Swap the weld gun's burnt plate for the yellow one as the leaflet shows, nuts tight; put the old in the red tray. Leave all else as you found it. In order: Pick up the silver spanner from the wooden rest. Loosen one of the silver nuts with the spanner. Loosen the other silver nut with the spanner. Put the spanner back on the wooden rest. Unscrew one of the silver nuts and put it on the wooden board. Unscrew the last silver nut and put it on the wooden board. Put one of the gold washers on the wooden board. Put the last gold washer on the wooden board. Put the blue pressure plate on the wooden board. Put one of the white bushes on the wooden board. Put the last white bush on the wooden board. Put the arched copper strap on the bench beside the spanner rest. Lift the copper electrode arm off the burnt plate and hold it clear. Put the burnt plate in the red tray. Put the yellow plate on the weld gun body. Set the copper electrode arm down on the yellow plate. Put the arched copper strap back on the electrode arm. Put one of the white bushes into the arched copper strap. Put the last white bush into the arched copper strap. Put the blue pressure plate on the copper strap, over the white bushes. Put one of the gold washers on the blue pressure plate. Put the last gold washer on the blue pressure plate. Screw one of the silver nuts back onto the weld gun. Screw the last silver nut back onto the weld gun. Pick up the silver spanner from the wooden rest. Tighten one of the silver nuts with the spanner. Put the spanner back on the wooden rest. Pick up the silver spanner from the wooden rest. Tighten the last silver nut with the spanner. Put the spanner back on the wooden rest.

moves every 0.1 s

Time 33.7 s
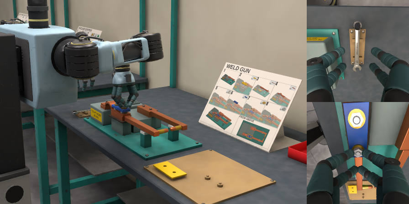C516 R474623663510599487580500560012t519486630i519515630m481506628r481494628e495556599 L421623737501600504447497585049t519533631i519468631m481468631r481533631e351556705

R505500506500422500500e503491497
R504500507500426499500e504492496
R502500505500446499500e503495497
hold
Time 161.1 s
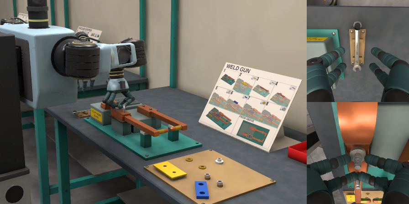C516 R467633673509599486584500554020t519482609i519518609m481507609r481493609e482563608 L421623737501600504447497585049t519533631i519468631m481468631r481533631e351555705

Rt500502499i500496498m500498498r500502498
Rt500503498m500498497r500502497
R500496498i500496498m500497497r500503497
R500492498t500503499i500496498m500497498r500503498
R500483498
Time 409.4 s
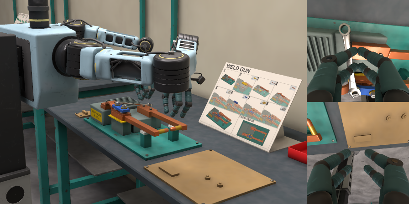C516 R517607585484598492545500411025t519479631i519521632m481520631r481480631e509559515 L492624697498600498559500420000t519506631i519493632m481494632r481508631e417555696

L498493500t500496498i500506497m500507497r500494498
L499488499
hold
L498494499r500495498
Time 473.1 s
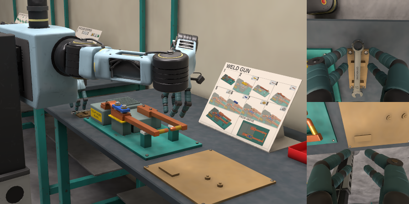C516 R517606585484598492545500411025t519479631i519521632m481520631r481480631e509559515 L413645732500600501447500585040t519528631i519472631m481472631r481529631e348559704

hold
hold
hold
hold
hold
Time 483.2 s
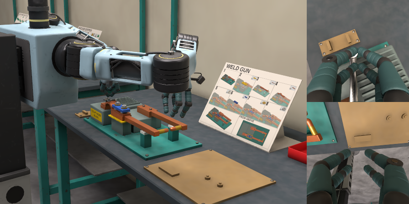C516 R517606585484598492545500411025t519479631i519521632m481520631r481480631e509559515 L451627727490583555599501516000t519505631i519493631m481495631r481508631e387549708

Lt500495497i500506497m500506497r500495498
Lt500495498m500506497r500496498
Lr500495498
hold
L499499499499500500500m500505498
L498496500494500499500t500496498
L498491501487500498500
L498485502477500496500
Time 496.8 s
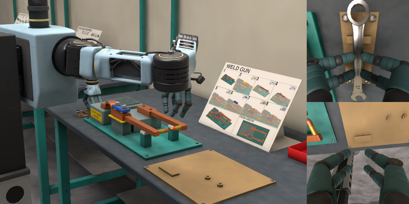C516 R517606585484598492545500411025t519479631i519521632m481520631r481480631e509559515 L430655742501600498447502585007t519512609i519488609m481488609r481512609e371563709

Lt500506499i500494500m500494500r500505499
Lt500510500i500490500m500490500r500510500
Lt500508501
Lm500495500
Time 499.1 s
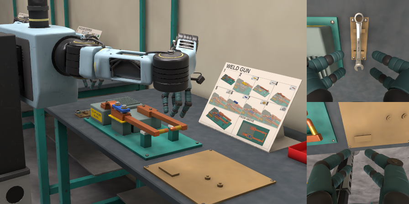C516 R517606585484598492545500411025t519479631i519521632m481520631r481480631e509559515 L430627742501600499447502585049t519533617i519468617m481468616r481532617e363554708

Lt500528516i500472516m500472516r500528516
Lt500527511i500470512m500471512r500529512
Lt500517505i500481506m500481506r500519506
Lt500508501i500488501m500488501r500512501
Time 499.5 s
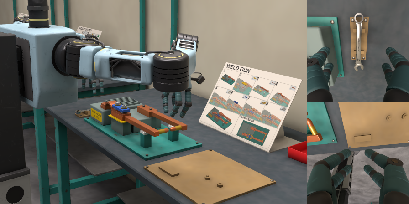C516 R517606585484598492545500411025t519479631i519521632m481520631r481480631e509559515 L430627742501600499447502585109t518562632i519438632m481438631r481562631e363554708

Lt500505500
hold
B501500500
B508497500
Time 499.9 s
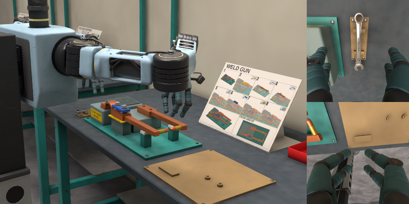C516 R517606585484598492545500411025t519479631i519521632m481520631r481480631e509559515 L430627742501600499447502585112t518566631i519434631m481434631r481566631e363554708

B518493499
B525491499
B522492499
B512496500
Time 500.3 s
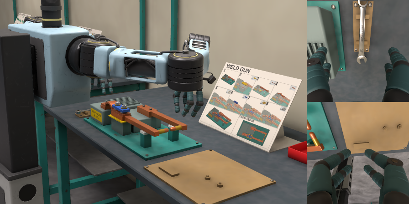C516 R528607589483598492544500410025t519479631i519521632m481520631r481480631e518559518 L441627746500600498447502585112t518566631i519433631m481434631r481566631e372554711

hold
hold
hold
hold
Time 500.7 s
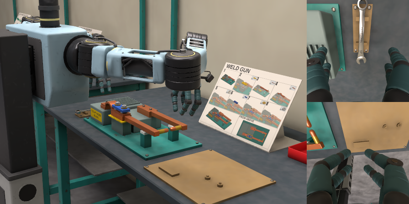C516 R525606587485599492545500410025t519479631i519521632m481520631r481480631e518558517 L438626745502600499447502585112t518566631i519433631m481434631r481566631e372554711

hold
L504501500500501500500
hold
hold
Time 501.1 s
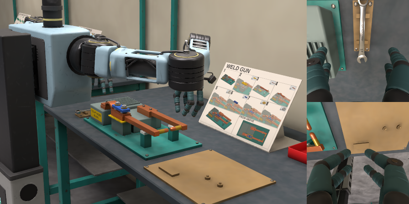C516 R527607588484598492545500410025t519479631i519521632m481520631r481480631e518559518 L440627745501600499448502585112t518566631i519433631m481434631r481566631e372554712

L497498498
hold
hold
L492500496t500494500i500506500m500507500r500494500
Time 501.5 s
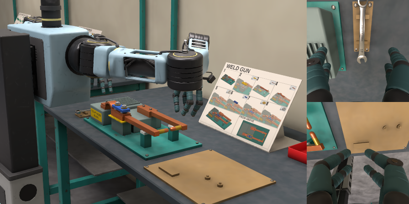C516 R526607588484598492545500410025t519479631i519521632m481520631r481480631e518559518 L440627745501600499448502585112t518566631i519434631m481434631r481566631e372554712

L483499491t500488500i500512500m500513500r500488500
L475499487501499501500t500489500i500512500m500512500r500488500
L471499486t500489500i500511500m500512500r500489500
L470500486t500489500i500511500m500512500r500489500
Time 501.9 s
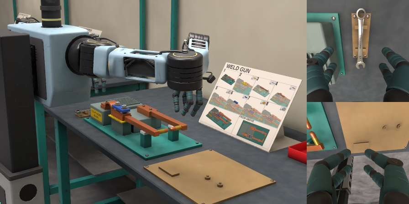C516 R526606588484598492545500410025t519479631i519521632m481520631r481480631e518559518 L432627741501600500447501585089t518552632i519447631m481448631r481553631e365555710

L471502486t500489500i500511500m500512500r500489500
L473507487500500501500t500489500i500511500m500512500r500489500
L476513488t500489500i500511500m500512500r500489500
L483521491t500489500i500511500m500512500r500489500
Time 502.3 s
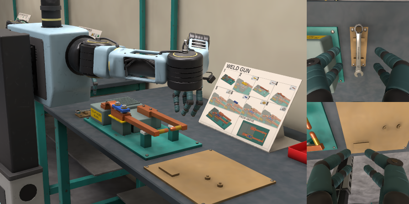C516 R526606588484598492545500410025t519479631i519521632m481520631r481480631e518559518 L424629738500600500447500585066t518540632i519458632m481460631r481542631e356557706

L489526494500499501500t500489500i500511500m500512500r500489500
L495530497t500488500i500512500m500512500r500488500
L498531499t500489500i500512500m500511500r500488500
L499530499t500494500i500507500m500505500r500493500
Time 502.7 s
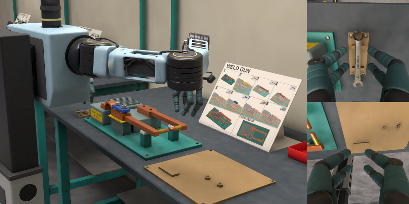C516 R526606588484598492545500410025t519479631i519521632m481520631r481480631e518559518 L421640737499600500446500584036t518525632i519473632m481475631r481527632e356558706

L499526499t500496500i500506500m500504500r500494500
L499517499t500496499i500505499m500505499r500495499
Lt500493498i500510497m500510497r500490497
Lt500500499i500502500m500501500r500498500
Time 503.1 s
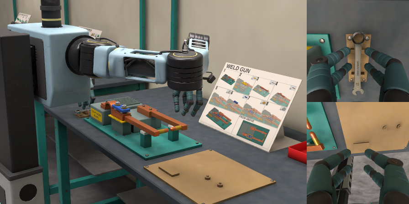C516 R526606588484598492545500410025t519479631i519521632m481520631r481480631e518559518 L421645737499600500447500584023t519519630i519480630m481481630r481520630e358559707

Lt500502500
Lr500503501
hold
Li500499500
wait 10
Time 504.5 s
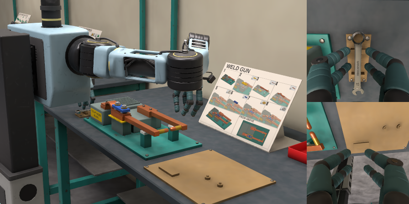C516 R526606588484598492545500410025t519479631i519521632m481520631r481480631e518559518 L421645737499600500447500585028t519522631i519478631m481478631r481522631e358559707

L499507499499500499500
L498514499498500498500
L498518499
L498516499498500499500
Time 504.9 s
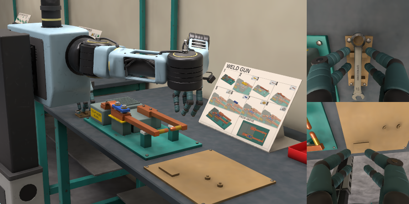C516 R526606588484598492545500410025t519479631i519521632m481520631r481480631e518559518 L421650737501600498447502584028t519522631i519478631m481478631r481522631e359560708

L499510499
hold
hold
hold
Lt500496500i500506500m500505500r500495500
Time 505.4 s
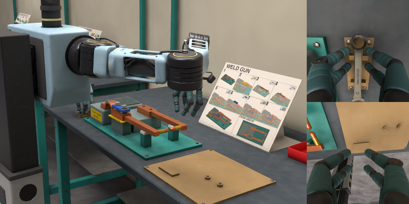C516 R526606588484598492545500410025t519479631i519521632m481520631r481480631e518559518 L421652737501600497447503584028t519522631i519478631m481478631r481522631e360560708

hold
Lt500496500m500505500r500495500
Lt500496500i500506500m500505500r500495500
Lt500496500i500506500m500505500r500495500
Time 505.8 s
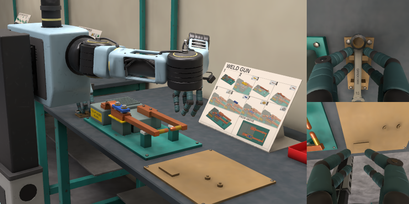C516 R526606588484598492545500410025t519479631i519521632m481520631r481480631e518559518 L421652737501600497447503584016t518517631i519484631m481484631r481516631e360560708

Lt500496500i500506500m500505500r500495500
Lt500498499i500506498m500505498r500495498
Lt500491496i500516492m500515493r500484493
Lt500484493i500526486m500525487r500475487
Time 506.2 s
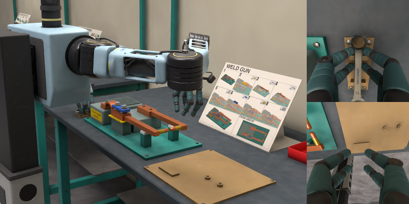C516 R526606588484598492545500410025t519479631i519521632m481520631r481480631e518559518 L421652737501600497447503584013t518516630i519487631m481487631r481515631e360560708

Lt500482492i500528484m500527485r500472485
Li500527485
L499497499
L499495499
L500492499
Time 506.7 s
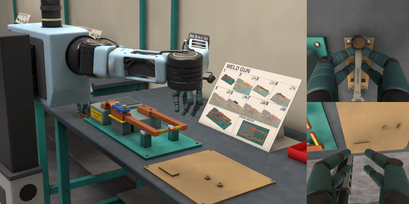C516 R526606588484598492545500410025t519479631i519521632m481520631r481480631e518559518 L421651737501600497447503584012t518515630i519487631m481487631r481514631e360560708

L500491499
hold
L499495499
hold
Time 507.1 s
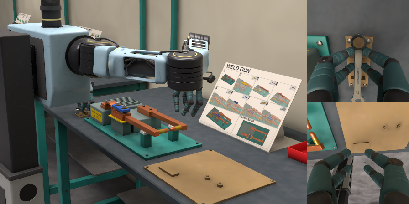C516 R526606588484598492545500410025t519479631i519521632m481520631r481480631e518559518 L421649737501600497447503584012t518515630i519487631m481487631r481514631e359560708

hold
hold
L500491499
L500482499501500499500
L500473499
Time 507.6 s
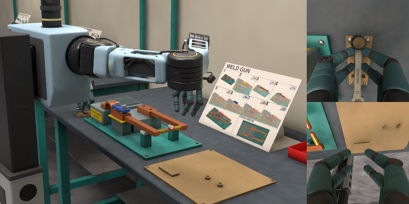C516 R526606588484598492545500410025t519479631i519521632m481520631r481480631e518559518 L421647737501600497447503584012t518515630i519487631m481487631r481514631e358560707

L499467499
L499458499
L501449498500501500500
L505445496500510500500
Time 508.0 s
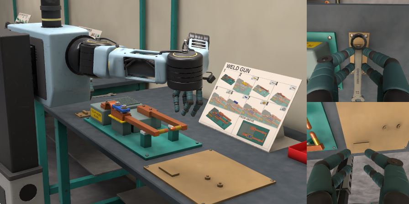C516 R526606588484598492545500410025t519479631i519521632m481520631r481480631e518559518 L421634737502600498447503585012t518515630i519487631m481487631r481514631e354558705

L510446494500523500500
L517456491500540501500
Re501500501 L524468488501553501500e517489509
Re501500501 L528481486501562500500e522488510
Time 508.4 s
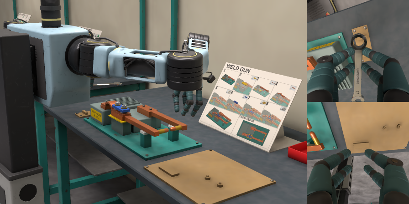C516 R526606588484598492545500410025t519479631i519521632m481520631r481480631e518559518 L426619734500600498481502598012t518515630i519487631m481487631r481514631e355556706

L529489486501565499500
L528495486501566499500
L528497485501566499500
L529499485501566499500e526494508
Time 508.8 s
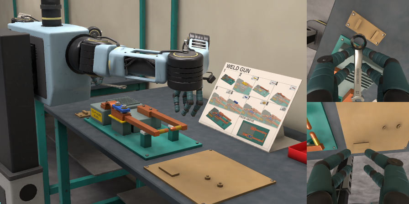C516 R526607588484598492545500410025t519479631i519521632m481520631r481480631e518559518 L436617730499600499553501585012t518515630i519487631m481487631r481514631e362553709

L529501485500563498500e525493507
L527504487500554498500
L524506488500542499500
L520510490500528499500
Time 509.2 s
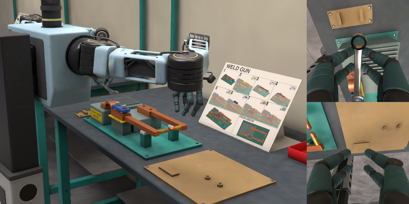C516 R526606588484598492545500410025t519479631i519521632m481520631r481480631e518559518 L445618726500600499594501535012t518515630i519487631m481487631r481514631e370552711

L517513491500518499500
L514514492
L512514493
L508510495
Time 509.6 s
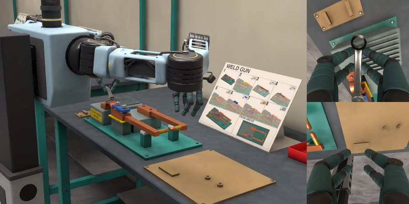C516 R526606588484598492545500410025t519479631i519521632m481520631r481480631e518559518 L450623723500600499598500520012t518515630i519487631m481487631r481514631e376552712

hold
hold
hold
hold
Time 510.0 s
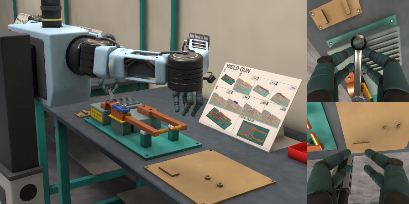C516 R526606588484598492545500410025t519479631i519521632m481520631r481480631e518559518 L452624723500600499598500520012t518515630i519487631m481487631r481514631e377552712

L501499494
L503500489499500500500
L505500485
L506500485
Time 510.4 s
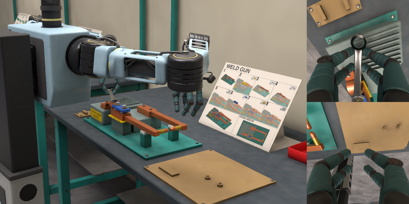C516 R526606588484598492545500410025t519479631i519521632m481520631r481480631e518559518 L453624719500600499598500520012t518515630i519487631m481487631r481514631e378552712

L506499487
L505499488
L504499490
L505499491
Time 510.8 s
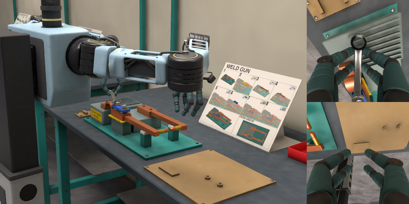C516 R526606588484598492545500410025t519479631i519521632m481520631r481480631e518559518 L455624716500600499598500520012t518515630i519487631m481487631r481514631e380552713

L508499494499503499500
L512499498499505499500
L510499499
L507499499
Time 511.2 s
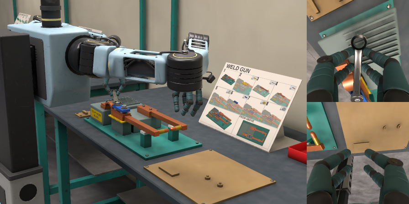C516 R526606588484598492545500410025t519479631i519521632m481520631r481480631e518559518 L458625715500600498599500516012t518515630i519487631m481486631r481513631e382552713

hold
L501499498500500500500
hold
hold
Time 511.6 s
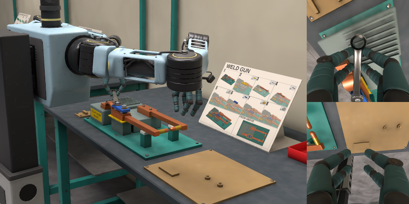C516 R526606588484598492545500410025t519479631i519521632m481520631r481480631e518559518 L457625715500600498599500516011t518514630i519486631m481486631r481513631e383552713

L505498499500501499500
L508498499500503499500
hold
Lt500487494
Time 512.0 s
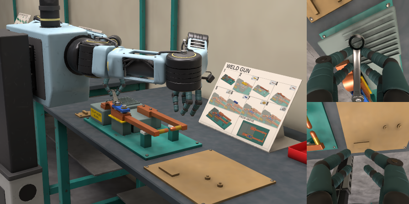C516 R526606588484598492545500411025t519479631i519521632m481520631r481480631e518559518 L458625715500600498599500514012t518512629i519484631m481485631r481512630e384552713

hold
hold
L503499499500499499500
L500499498500498499500
L498498497500497499500
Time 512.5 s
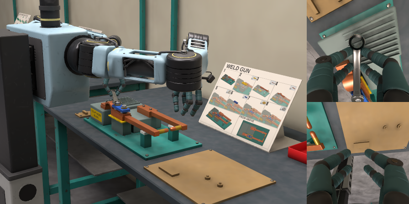C516 R526606588484598492545500410025t519479631i519521632m481520631r481480631e518559518 L457625715500600498599500515012t518512629i519484631m481485631r481512630e384552713

L496498497500496499500
L494498497500496499500i500531483m500529484
L492499497500496499500
L491499501500497500500m500530483
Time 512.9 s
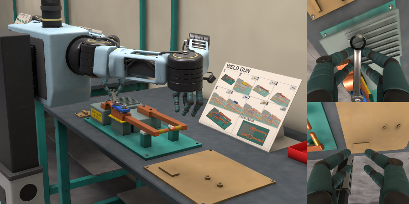C516 R526607588484598492544500410025t519479631i519521632m481520631r481480631e518559518 L456624715501600499598500519012t518514630i519486631m481486631r481513631e381552713

L491499506
L491499511i500529484m500528485
L491498514
L492492512
